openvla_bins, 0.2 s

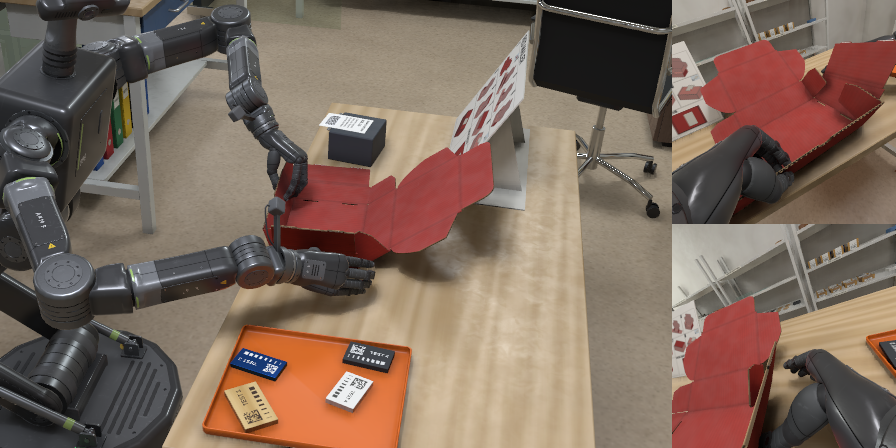R 9 71 1698, 27 1 96, 94 19 -27, 96, tips 16 -8 123, 21 103 125, 4 105 126, -12 105 122, -28 101 104. L -109 -63 1932, -7 98 19, -96 -12 26, 0, tips 15 -39 123, 21 -52 124, 3 -52 123, -12 -50 120, -27 -52 110. Base. Camera 1017, 4 -85 -53

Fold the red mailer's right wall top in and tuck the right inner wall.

128 128 128 128 128 128 255 128 128 128 128 128 128 128 128 128 128 128 128 128 128 128 128 128 128 128 128 128 0 128 128 128 128 128 128 128 128 128 128 127 129 128 128 128 128 128 128
